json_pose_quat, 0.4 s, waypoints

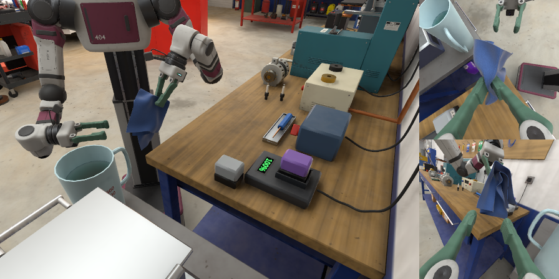R 420 -51 1008, 0 100 0, 100 0 0, 50. L 418 139 1090, 28 -49 -82, -90 -43 -6, 3. Camera 1132 157 1453, -79 16 -59, 20 98 0
{"right": {"position": [0.420, -0.051, 1.008], "rotation": [0.500, -0.500, -0.500, -0.500], "gripper": 0.050}, "left": {"position": [0.418, 0.139, 1.090], "rotation": [0.135, 0.802, -0.519, 0.264], "gripper": 0.003}}

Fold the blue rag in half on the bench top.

{"left": {"position": [0.418, 0.135, 1.091], "rotation": [0.104, 0.860, -0.414, 0.279], "gripper": 0.001}}
